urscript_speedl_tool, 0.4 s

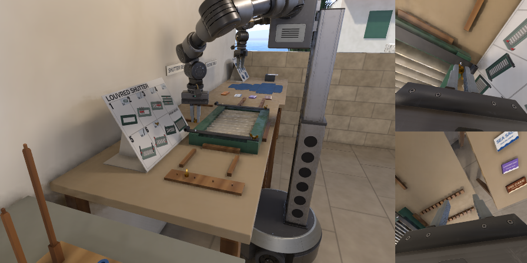R 314 207 1834, 0 100 0, 60 0 80, 54. L -11 332 990, 0 100 0, -100 0 10, 13. Base. Camera 446, 0 37 93, 100 0 0

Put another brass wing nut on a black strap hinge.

speedl(in_tool([0.000, 0.000, 0.000, 0.00, 0.00, 0.00]), a=5) # right
rq_move(130) # right
speedl(in_tool([-0.004, 0.001, 0.049, 0.00, 0.00, 0.00]), a=5) # left
rq_move(255) # left
set_base([0.000, 0.000, 0.000])
